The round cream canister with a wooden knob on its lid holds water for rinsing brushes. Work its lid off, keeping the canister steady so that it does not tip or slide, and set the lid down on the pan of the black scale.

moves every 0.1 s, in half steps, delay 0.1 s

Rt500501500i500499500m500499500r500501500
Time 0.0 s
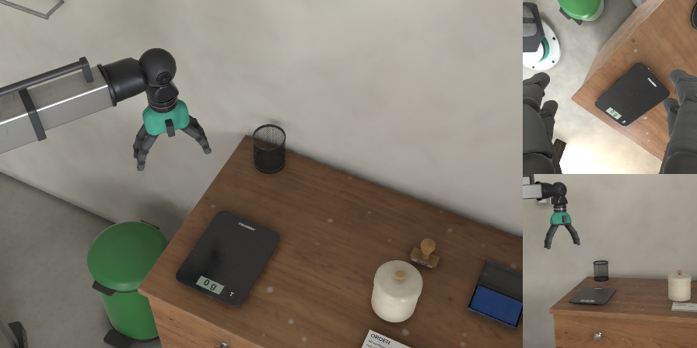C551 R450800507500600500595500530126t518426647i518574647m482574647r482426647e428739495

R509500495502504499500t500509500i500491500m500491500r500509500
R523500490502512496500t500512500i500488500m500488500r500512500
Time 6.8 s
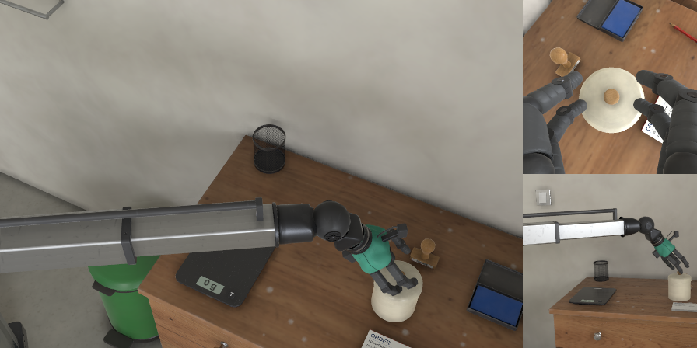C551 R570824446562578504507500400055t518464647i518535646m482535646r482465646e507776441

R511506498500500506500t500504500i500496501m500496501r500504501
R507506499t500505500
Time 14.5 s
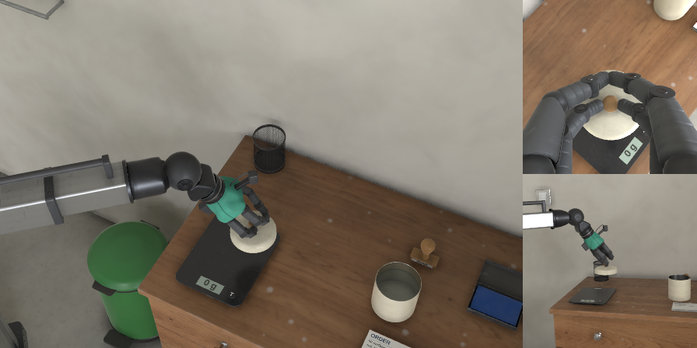C551 R494817474555582513524500403000t518494645i518504645m482516646r482485646e437766460

R449502521501496502500
R466500513
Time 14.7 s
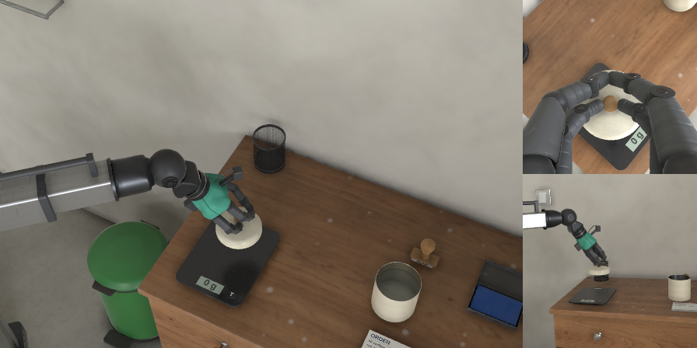C551 R487817477555582515526500403000t518494645i518504645m482516646r482485646e430766461

R485500507500498500500
hold
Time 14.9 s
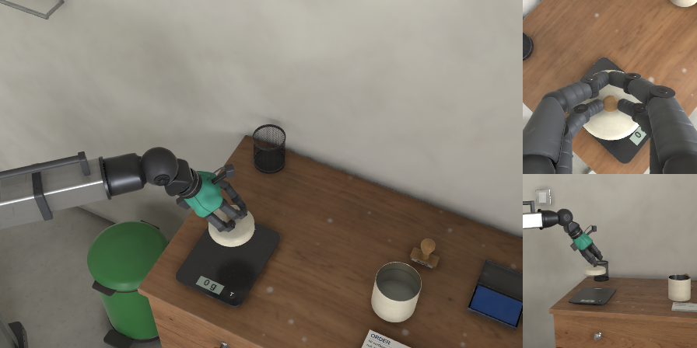C551 R484817478555582515526500403000t518494645i518504645m482516646r482485646e426766462

hold
hold
hold
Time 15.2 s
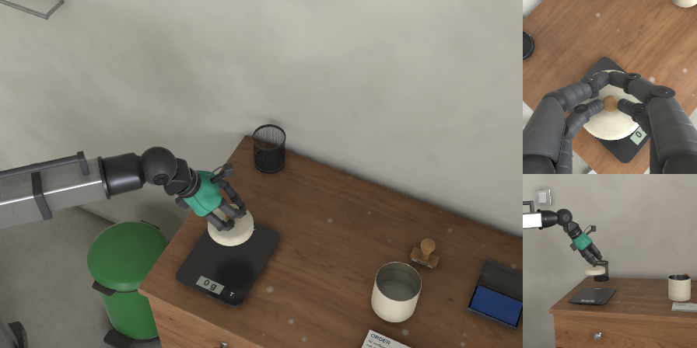C551 R484817478555582515527500404000t518494645i518504645m482516646r482485646e426766462

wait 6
R500502500
R500510500e500510500
R500524500e500524500
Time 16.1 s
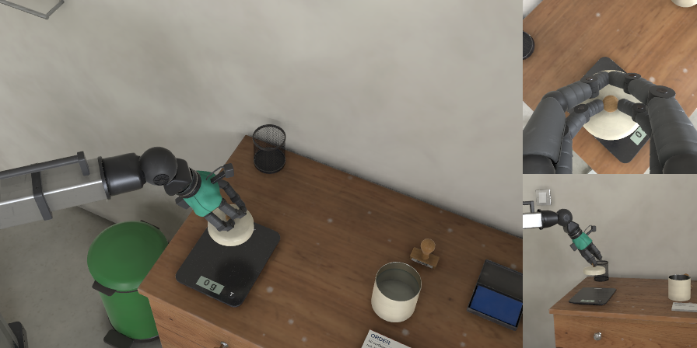C551 R484817478555582515527500404000t518494645i518504645m482516646r482485646e426767462

R500540500e501536502
R500552500e504544502
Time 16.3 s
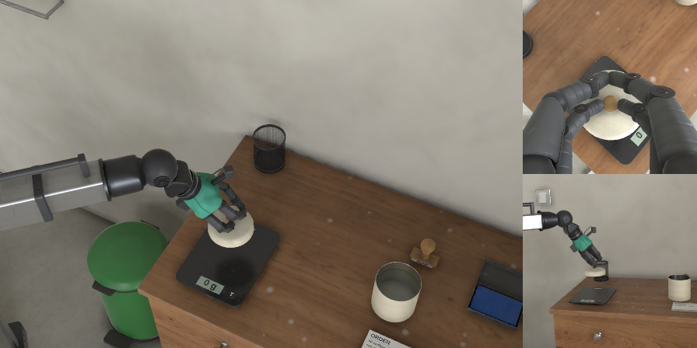C551 R484820478555582515527500404000t518494645i518504645m482516646r482485646e426769462

R500560500e508544503
R500556500e507544502
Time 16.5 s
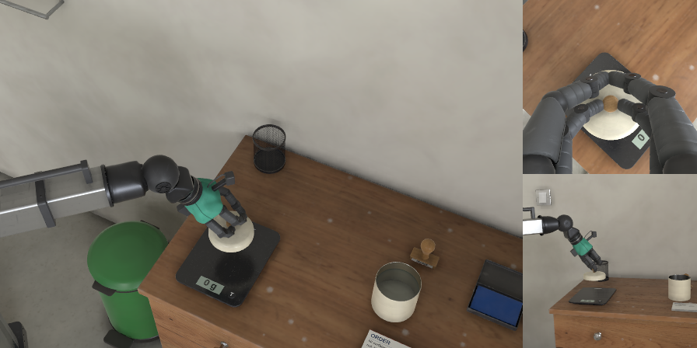C551 R484825478554583515527500404000t518494645i518504645m482516646r482485646e426774462

R500552500e501544502
R499550498e500544500
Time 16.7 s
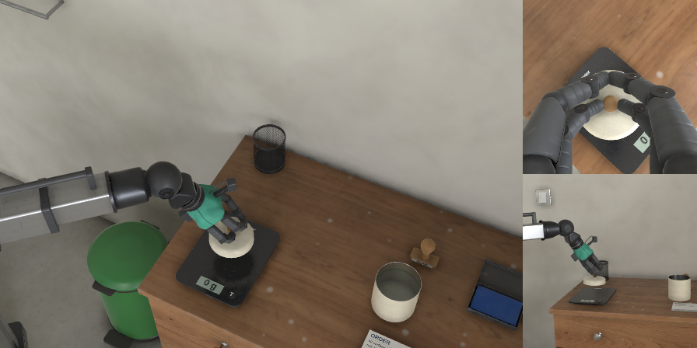C551 R484830478553584515527500404000t518494645i518504645m482516646r482485646e427779462

R500552500e500544500
R500546500e498544501
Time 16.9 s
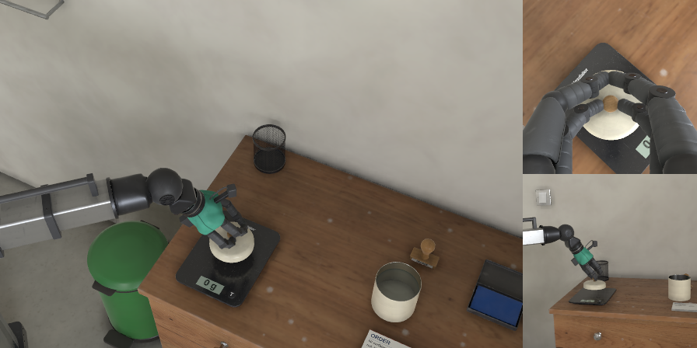C551 R484835478553583515527500404000t518494645i518504645m482516646r482485646e427784462

R500534500e494538500
hold
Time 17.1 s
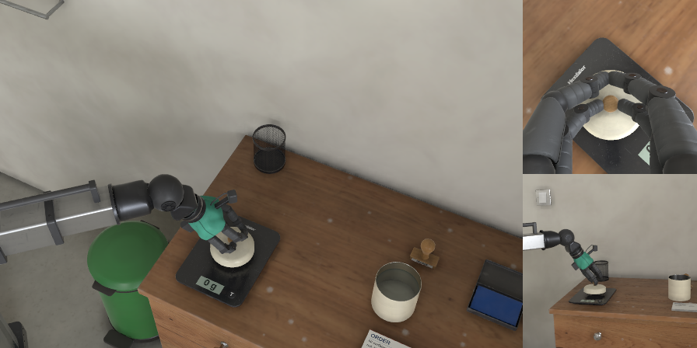C551 R484840478554583515527500404000t518494645i518504645m482516646r482485646e427789462

R500502500500500500500
hold
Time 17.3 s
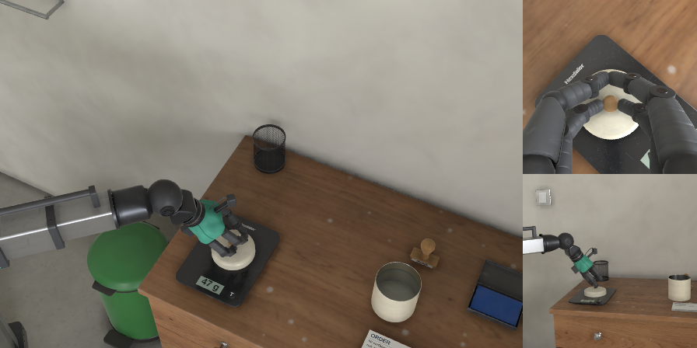C551 R484842478555582515527500404000t518494645i518504645m482516646r482485646e426791462

hold
hold
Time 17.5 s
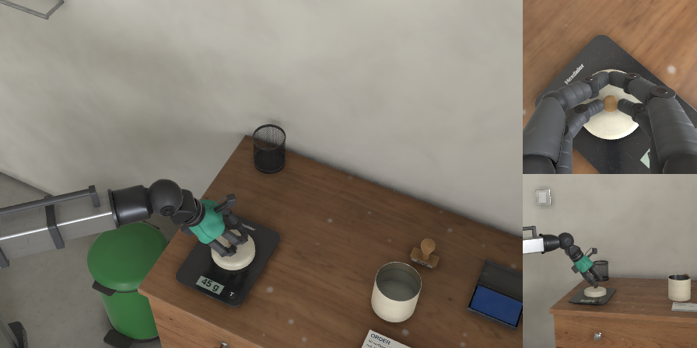C551 R484842478554583515527500404000t518494645i518504645m482516646r482485646e426791462

hold
hold
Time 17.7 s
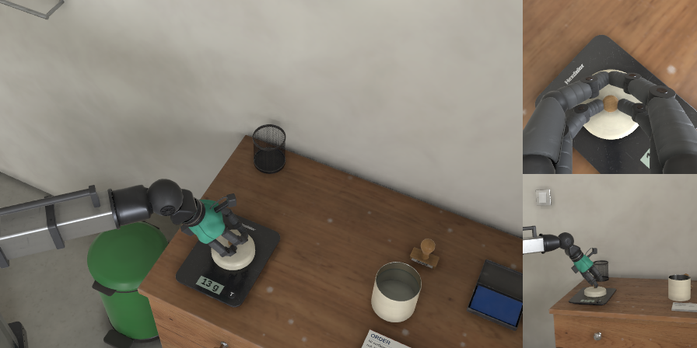C551 R484842478554583515527500404000t518494645i518504645m482516646r482485646e426791462

hold
hold
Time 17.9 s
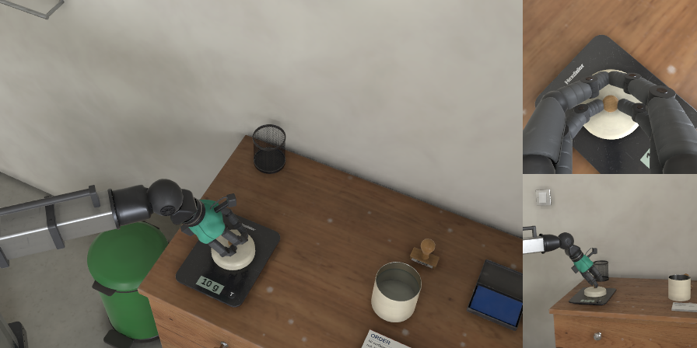C551 R484842478554583515527500404000t518494645i518504645m482516646r482485646e426791462

hold
hold
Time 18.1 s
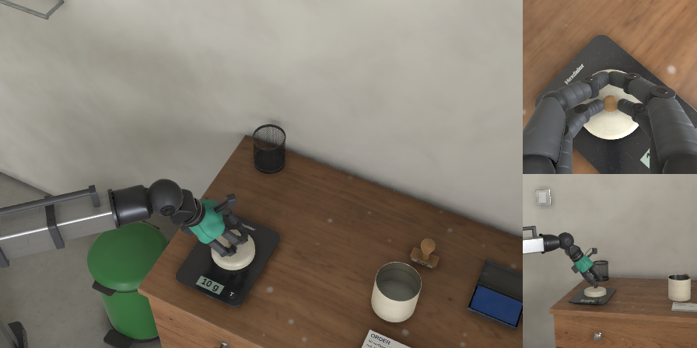C551 R484842478554583515527500404000t518494645i518504645m482516646r482485646e426791462

hold
Rt500512494i500482490m500480491r500520491
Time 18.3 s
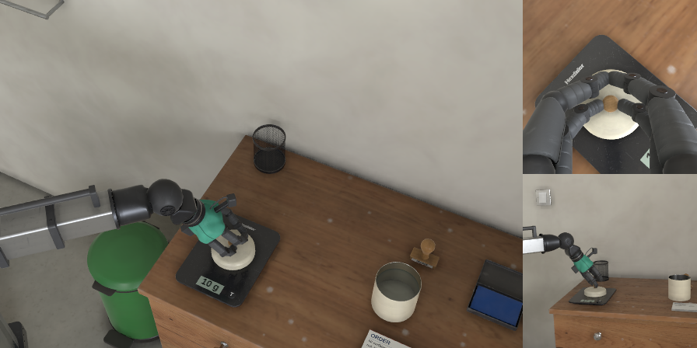C551 R484842478554583515527500404000t518494645i518504645m482516646r482485646e426791462

Rt500499498i500496496m500492496r500508496
Rt500480501i500520501m500511500r500489500
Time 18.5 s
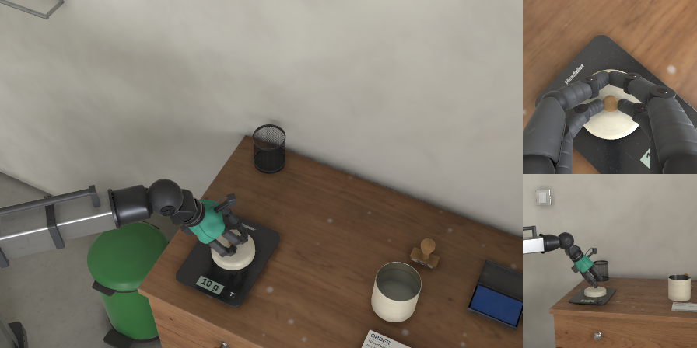C551 R484842478554583515527500404000t518494645i518504645m482516646r482485646e426791462

Rt500473502i500533502m500521501r500478501
Rt500474502m500523501r500476501
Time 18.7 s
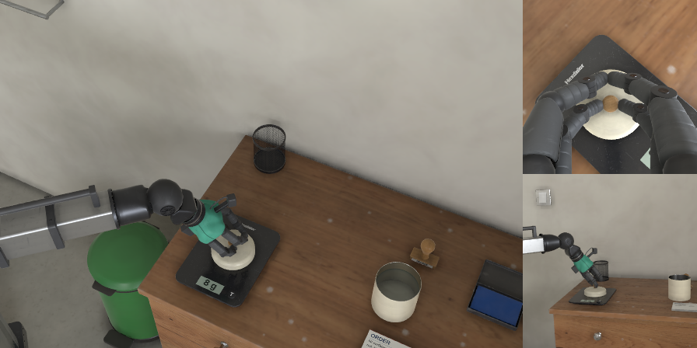C551 R484842478554583515527500404002t518489645i518507644m482517645r482483646e426791462

Rt500485500m500515500r500485500
Rm500506500
